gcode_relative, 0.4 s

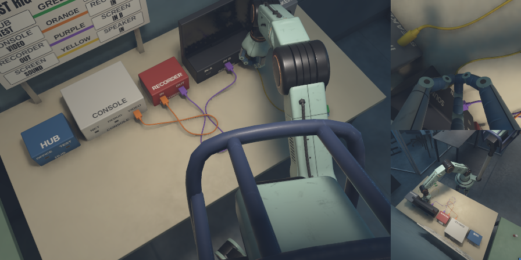R 479 -325 41, 6 -1 -100, -35 94 -3, 0, tips 0 -8 144, 6 1 142, -1 7 142. Base. Camera 11 304 1113, 34 -26 -90, -65 -76 -2

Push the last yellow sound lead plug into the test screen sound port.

G91 G1 X5.6 Y-0.3 Z1.3
M100 (thumb) 0.0 -5.5 4.7
M100 (index) 6.7 4.4 5.9
M100 (middle) -6.6 4.1 5.7
